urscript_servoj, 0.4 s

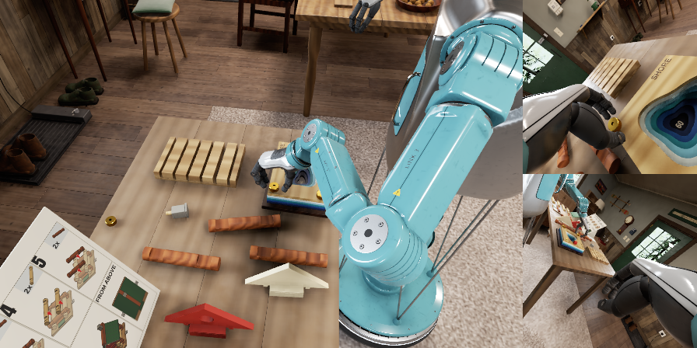R joints -34 64 39 103 123 -70 -73, 340 -413 204, 17 30 -94, 47 81 34, 12, tips 16 33 125, 21 60 126, 4 60 125. L joints 21 61 -52 132 14 -70 68, 372 250 74, -1 -1 -100, -100 -1 1, 37, tips 15 -21 125, 24 -73 125, 6 -72 125. Torso joints 359. Base. Camera 161 828 748, 27 -64 -72, -92 -40 1
servoj([-0.5857, 1.1100, 0.6762, 1.8020, 2.1460, -1.2145, -1.2763]) # right
rq_move(224) # right
set_thumb([0.016, 0.033, 0.125]) # right
set_index([0.021, 0.060, 0.126]) # right
set_middle([0.004, 0.060, 0.125]) # right
servoj([0.3632, 1.0730, -0.9035, 2.3014, 0.2461, -1.2166, 1.1869]) # left
rq_move(158) # left
set_thumb([0.015, -0.021, 0.125]) # left
set_index([0.024, -0.073, 0.125]) # left
set_middle([0.006, -0.072, 0.125]) # left
set_torso([0.359])
set_base([0.000, 0.000, 0.0000])

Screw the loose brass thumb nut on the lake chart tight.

servoj([-0.5864, 1.1097, 0.6768, 1.8033, 2.1455, -1.2141, -1.2755]) # right
rq_move(225) # right
set_thumb([0.016, 0.034, 0.124]) # right
set_index([0.021, 0.061, 0.126]) # right
set_middle([0.004, 0.060, 0.126]) # right
servoj([0.3391, 0.8427, -0.8619, 2.2881, 0.0825, -1.6699, 1.4823]) # left
rq_move(156) # left
set_thumb([0.015, -0.021, 0.124]) # left
